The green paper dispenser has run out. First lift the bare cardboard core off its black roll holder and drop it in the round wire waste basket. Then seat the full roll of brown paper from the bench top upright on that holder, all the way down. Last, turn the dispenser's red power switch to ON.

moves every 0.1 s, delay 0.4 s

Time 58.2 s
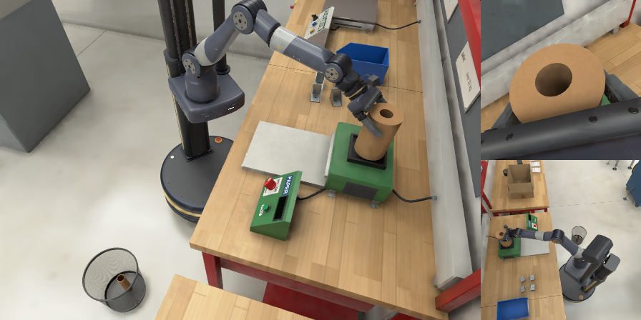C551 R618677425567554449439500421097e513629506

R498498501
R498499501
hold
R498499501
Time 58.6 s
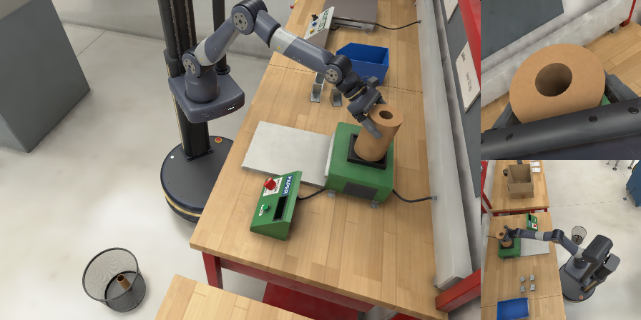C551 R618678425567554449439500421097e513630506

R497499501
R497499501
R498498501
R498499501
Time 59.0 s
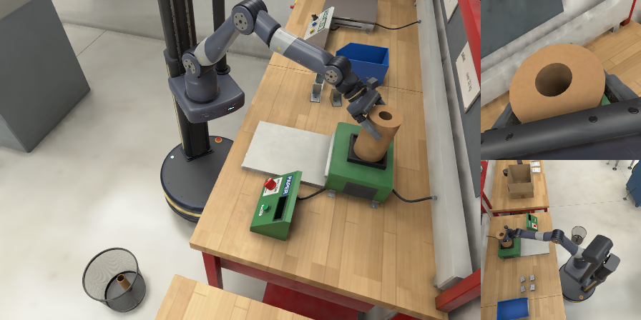C551 R618679425567554449439500421097e513630506

R498499501
R498499500
R498499500
R498500501
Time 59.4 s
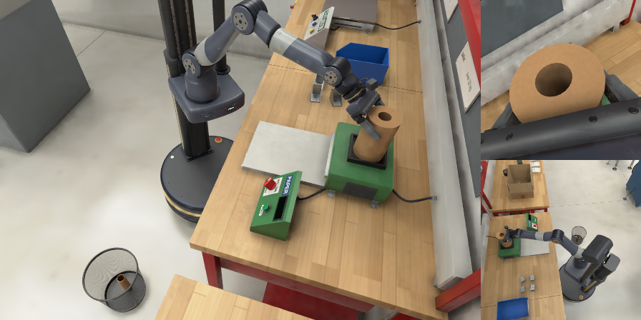C551 R618680425567554449439500421097e513630506

R498501501
R498497501
hold
hold
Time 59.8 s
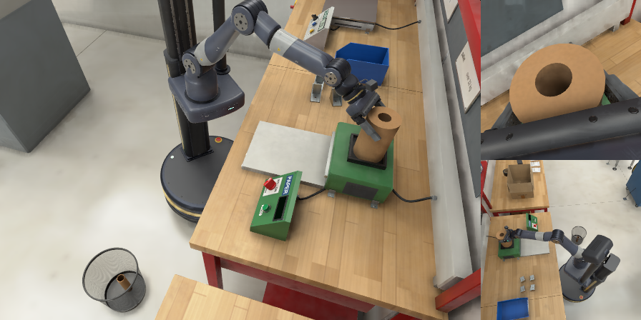C551 R618680425567553448439500421097e513630506

hold
hold
hold
R498498501
hold
R498499501
R498500501
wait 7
R498497501
hold
hold
hold
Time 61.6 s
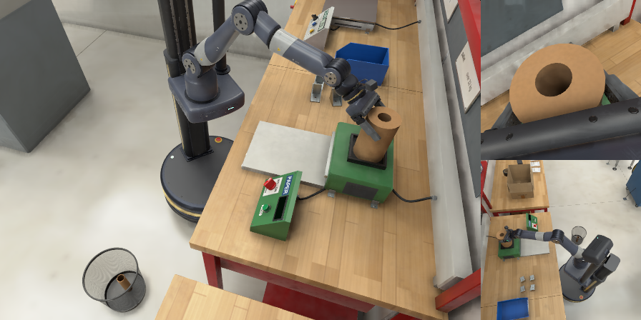C551 R618680425567553448439500421097e513630506

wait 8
R498499501500500500514
hold
hold
R499501500
hold
hold
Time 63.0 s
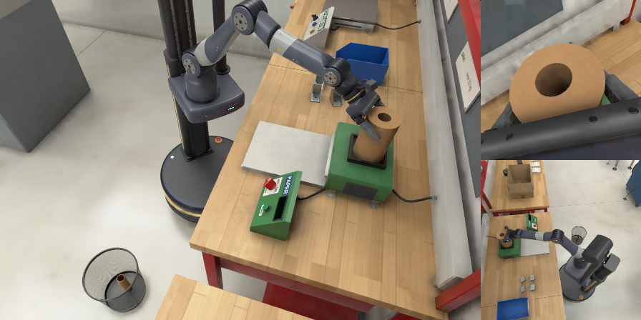C551 R618680425567553448439500421101e513630506

hold
R495498503
R492496505
R488492507
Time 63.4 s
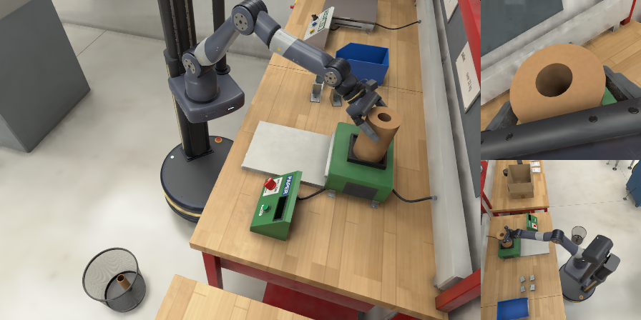C551 R618680425567553448439500421110e513630506

R484489510
R481484513
R479482516
R478483517
R478484516
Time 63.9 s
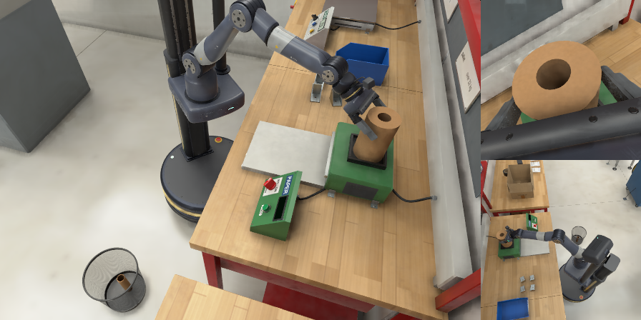C551 R616679427567553449439500421110e511628508

R481485514
R484487511
R488490509
R491493506
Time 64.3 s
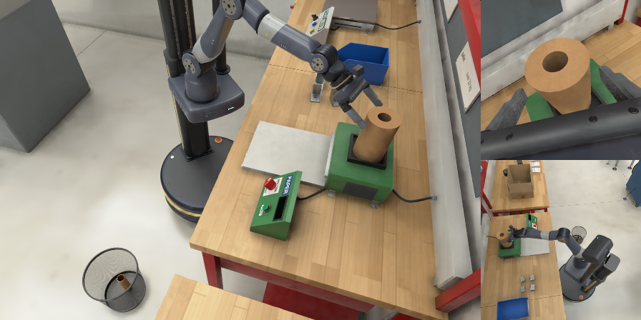C551 R607672434567553448439500421110e503620514

R495496504
hold
hold
R498499500
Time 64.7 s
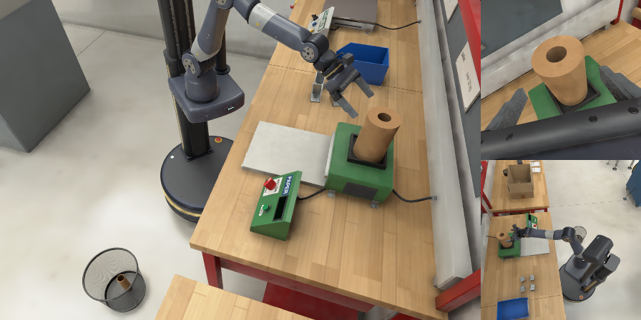C551 R601667439567553448439500421110e496615519

R497499500
R492498500499499501500
R486498500498497502493
R479499499497495502500
R472501497497494503491
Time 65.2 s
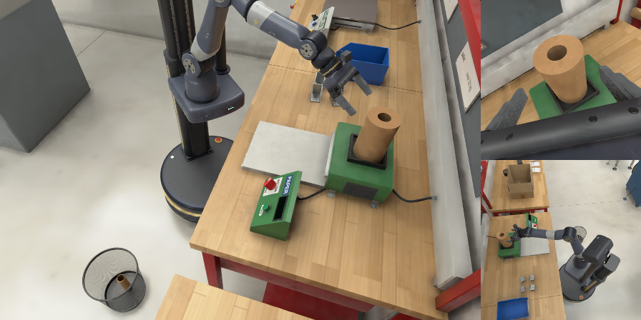C551 R600666440567553448439500421110e495614520

R465501496496492505500
R460501495495490506493
R457502494495489507500
R457504492494489507492
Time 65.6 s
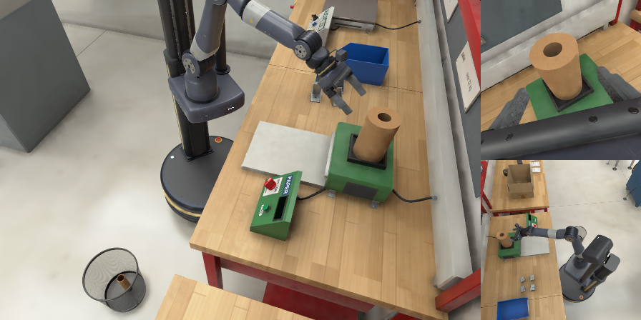C551 R595666439568554450443496418103e492612521

R459505490494489507500
R459506487494488508493
R460508485494488508500
R461510483494489507494
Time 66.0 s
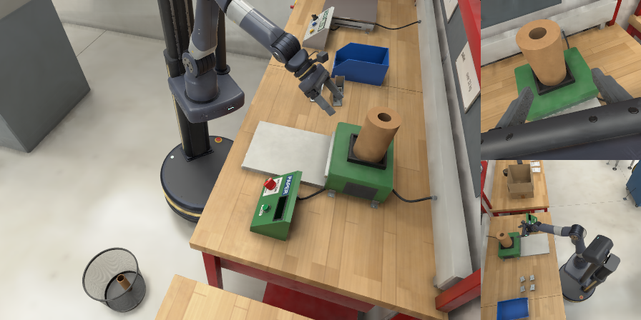C551 R576667437570557457457485411085e481609524

R463513482494489507500
R465516481494489507495
R466520482495490507500
R467522483495491506495
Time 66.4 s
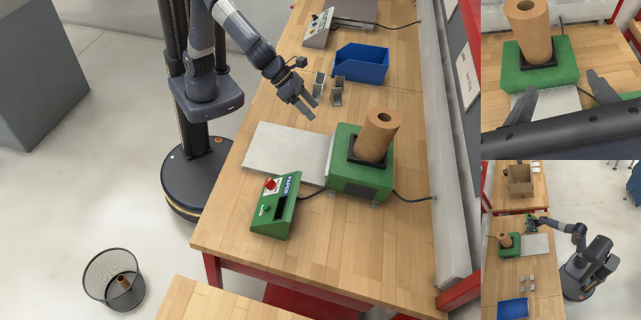C551 R559670431571561464476473407070e476609521

R469524482495491506500
R472525480495491506495
R474528480495491506500
R475530481495491505495
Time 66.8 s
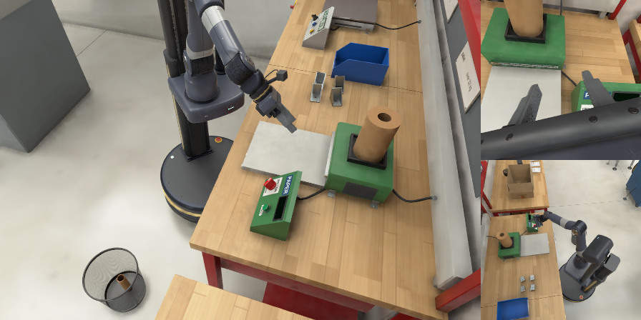C551 R543678423570565470494464407059e474611514

R477531480496491505500
R480530480496492505500
R483527482496493505500
R486522484497495504496
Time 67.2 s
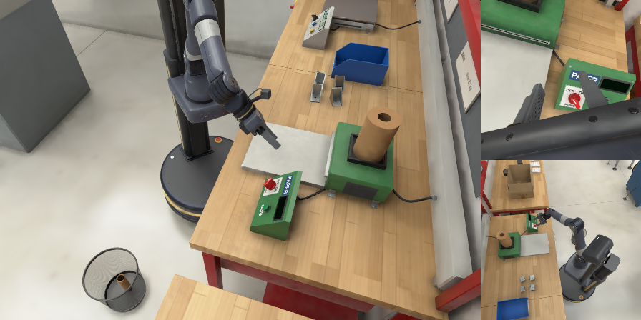C551 R531690415568569475510457410049e473615503

R490516488498496503500
R493511492498497502500
R496505497
hold
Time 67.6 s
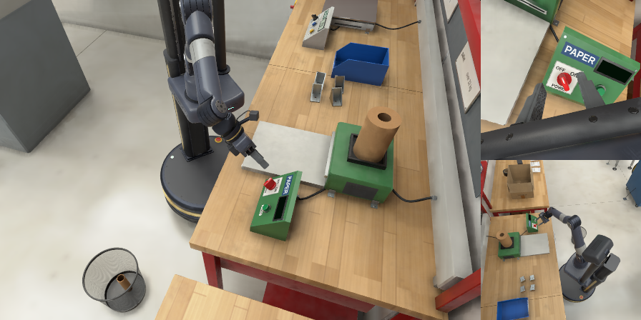C551 R523703406565573479524453415044e472622492

hold
hold
hold
hold
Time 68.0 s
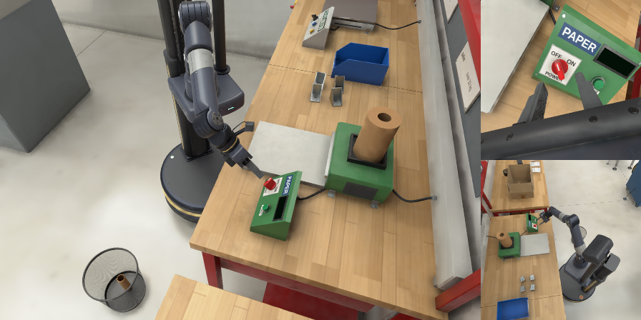C551 R521707403564574480528452417044e472624489

R500500501
R501500501
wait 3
R501502501500500500503
R503505500500500500494
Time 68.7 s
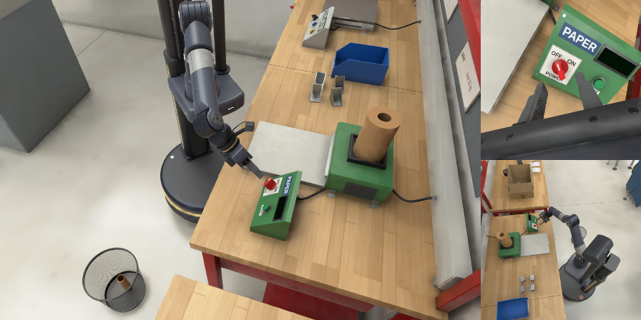C551 R521707403564574479528452417044e472624489

R506508499
R508510498500500500489
R511512497
R513515497500500500496
R513514497
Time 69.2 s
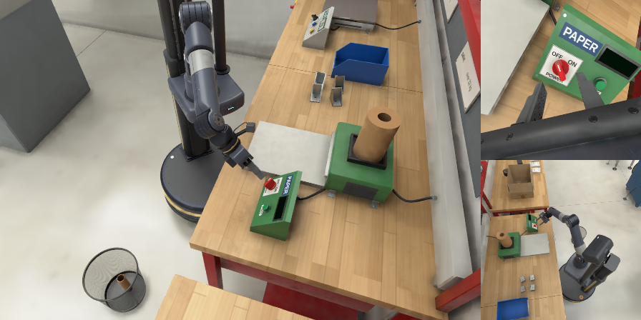C551 R522709403564574480528452417039e473625488

R510512497
R507508498
R505506500
hold
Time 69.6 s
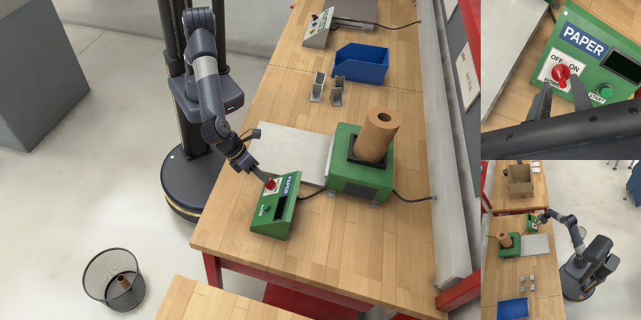C551 R527714402564574480528453417029e475627485

R500500501499500500503
hold
R499499501500500500469
hold
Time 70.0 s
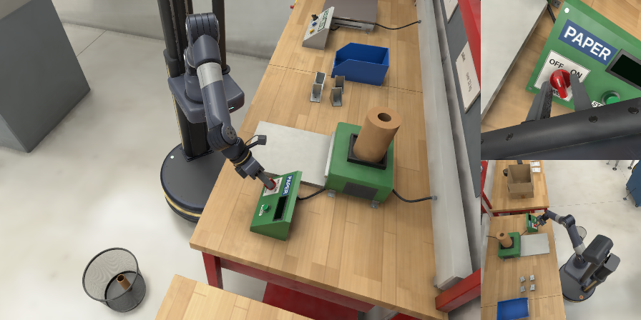C551 R531719401564574480528453417029e477630483

hold
hold
R500499501
hold
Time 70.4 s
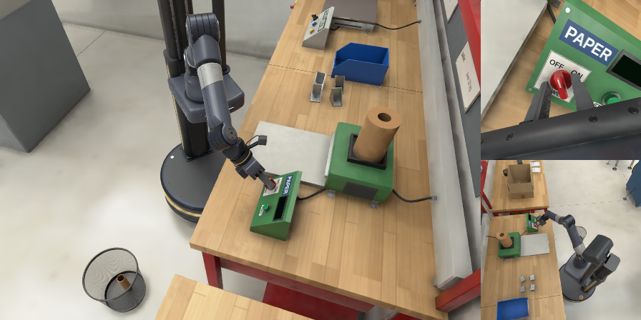C551 R531719401564574479528452417030e477630483

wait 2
R499499501503503499500
R499499501506507498500
R499499501509511497500
R499499502511513496500
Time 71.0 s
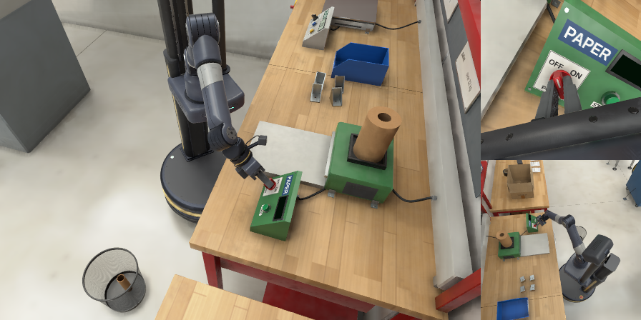C551 R531719400564574479528452417011e477630483

R499499502512515496500
R499499501513515496500
R499499502513515496500
R499499502512514496500
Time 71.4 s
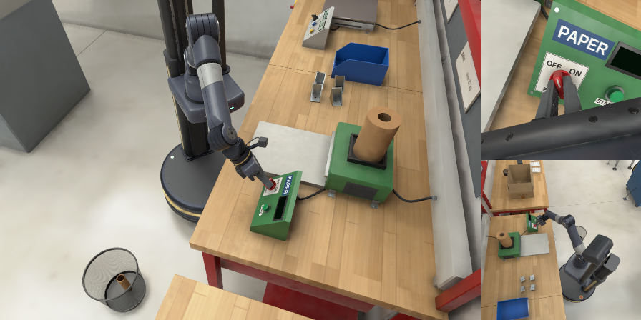C551 R531719401564574479516461409011e477630483

R499499501512514496500
R499499501513515496500
R499499501513515496500
R499499501512514496500
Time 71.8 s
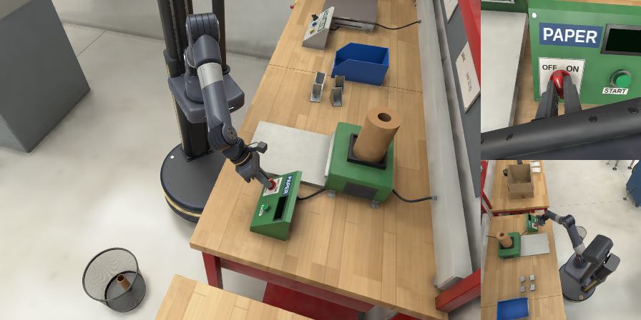C551 R530719401564574479493479403011e477630483

R499498501512514496500
R499498501513515496500
R499498501513515495500
R499498501512514496500
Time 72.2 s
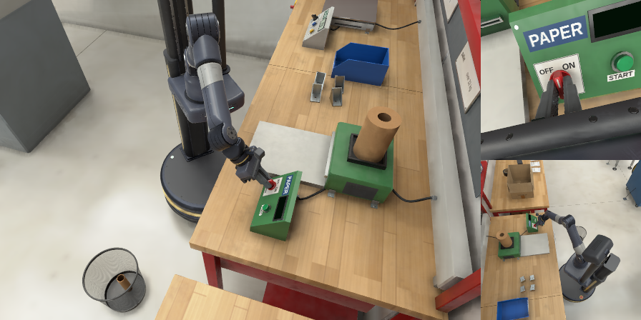C551 R530719401564574479471498404011e477630483

R499498501512514496500
R499498501513515496500
R499499501513515496500
R499499501512514496500
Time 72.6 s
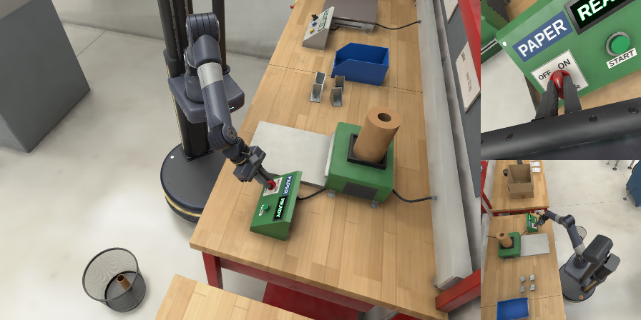C551 R531719401564574479451518415011e477630483

R499498500510512496500
R499498500508509497500
R499498500506507498500
R499498500504505498500
